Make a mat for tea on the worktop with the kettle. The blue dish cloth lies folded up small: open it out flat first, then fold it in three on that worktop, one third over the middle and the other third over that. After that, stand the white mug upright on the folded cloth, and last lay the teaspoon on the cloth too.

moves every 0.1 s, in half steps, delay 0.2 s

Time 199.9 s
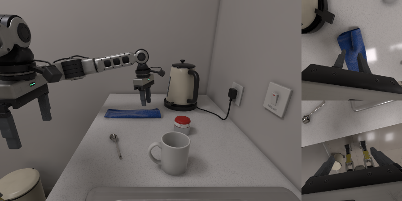C521 R432555338500600500502500400110e429515267 L498579436511599496455501411036e422538429

L501532498495500502500
L501532503497500503500
L500526500497500503500
hold
L499502502
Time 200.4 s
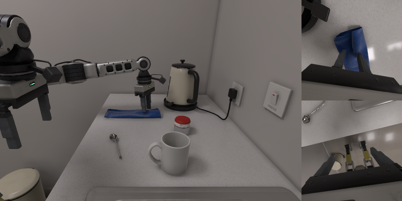C521 R432556338500600500502500400110e429515267 L498587436507599491455496411036e424541426

hold
hold
hold
L500500500500500500490
hold
hold
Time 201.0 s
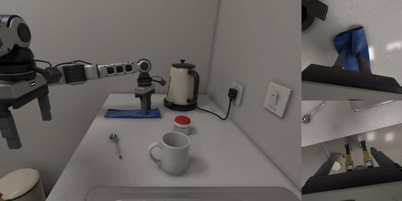C521 R432556338500600500502500400110e429515267 L498588436507599491455495411036e424541426

hold
L500502500500500500492
hold
L500500500500500500491
hold
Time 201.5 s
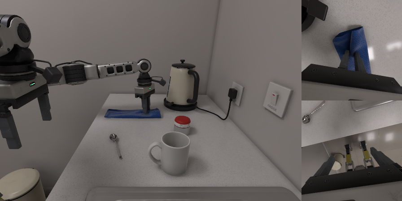C521 R432556338500600500502500400110e429515267 L498588436507599491455495411018e424541426

hold
hold
L500500500500500500495
hold
hold
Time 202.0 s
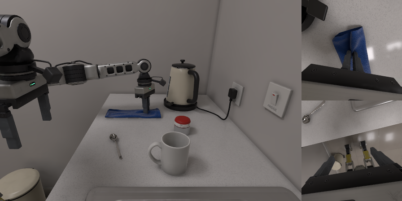C521 R432556338500600500502500400110e429515267 L498588436507599491455495411002e424541426

hold
L500498500
L500488504502500496490
L501478507503500493500
L501472509503500493500
L499472508503500493500
hold
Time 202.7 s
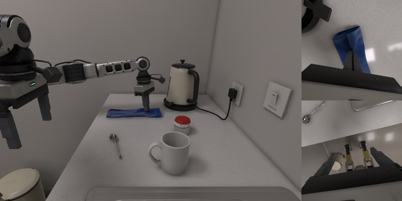C521 R432555338500600500502500400110e429515267 L498584438511599493455499411002e422540430

L499496502
hold
hold
hold
hold
hold
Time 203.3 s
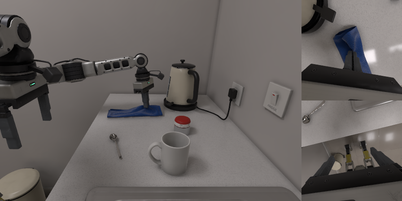C521 R432555338500600500502500400110e429515267 L498582438513599494454500411002e420540432

L501498503509488495500e485494520
L502498505517474490500
L501498507519470486500
L501498507519470486500
L501496509521470487500
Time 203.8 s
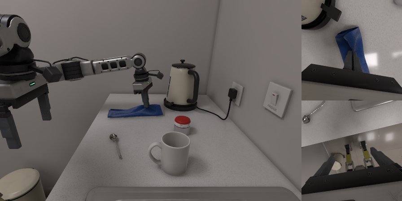C521 R432555338500600500502500400110e429515267 L499582439520598506469512406002e417539437

L501496509520470489500
L500496506520470489500
L500496506523470488500
L499494508523470488500
L500494506518472488500
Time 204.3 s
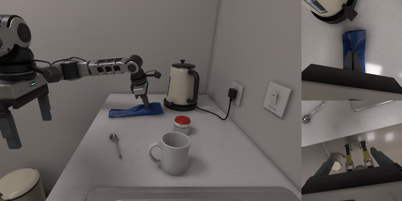C521 R432556338500600500502500400110e429515267 L498581441526591531498533406002e415540439

L500498504511482494500
L500500500
hold
hold
L485500494
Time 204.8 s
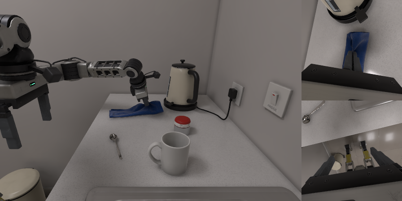C521 R432556338500600500502500400110e429515267 L498580442525587543513541410002e416540438

L475504487
L478514491494496508500
L489524495489492517500
L496530498487492521500
L497528501490492518500
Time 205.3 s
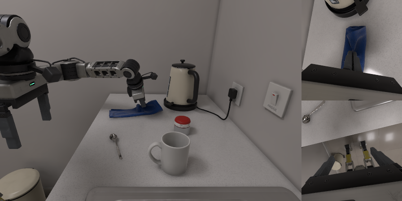C521 R432555338500600500502500400110e429515267 L494583440519590540513538408002e415540439

L500516500495494511500
L500504500498498504500
hold
hold
hold
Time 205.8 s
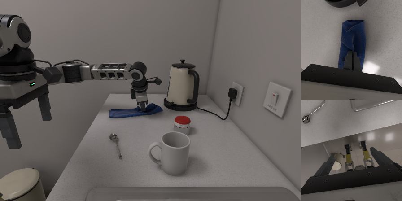C521 R432555338500600500502500400110e429515267 L494586440509593536513535407002e419541435

L511494505496500500500
L518488508491500501500
L522486509489500500500
L522488509489500500500
L519494510489498500500
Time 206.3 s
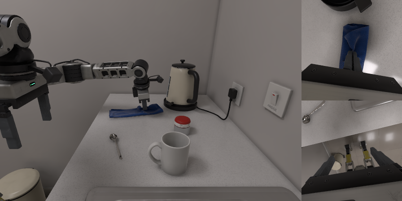C521 R432556338500600500502500400110e429515267 L497584442509595531513529405002e421540431

L516502509490498498500
L508510508490498498500
L501516507490498498500
L500512504
L499504502498500499500
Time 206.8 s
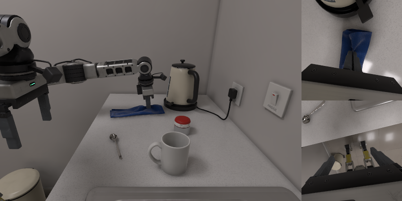C521 R432555338500600500502500400110e429515267 L500586444509597521515520403002e424540426

hold
hold
L500500500500500500512
hold
hold
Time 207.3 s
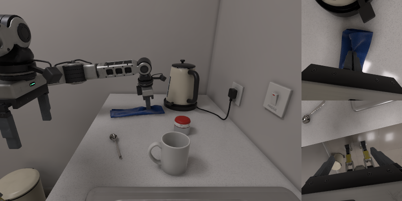C521 R432556338500600500502500400110e429515267 L500586444510597521515519403014e424540427

hold
L500500500500500500514
hold
L499502502498500499500
L498502510485500494500
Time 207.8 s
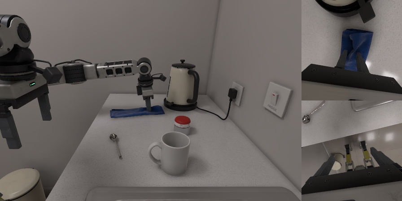C521 R432556338500600500502500400110e429515267 L500586444510597521515519403028e423540427

L497496516477500488500
L497468516483500489500
L495438502494502493505
L488422477e485464515
L477424456499500502514
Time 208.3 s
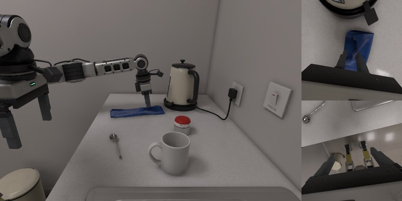C521 R433556338500600500502500400110e429515267 L500579446517598509515506401030e420538433

L468442432498498504500
L460460414498498506510
L458468409498500506500
L460470409498500506506
L464474420498500506500
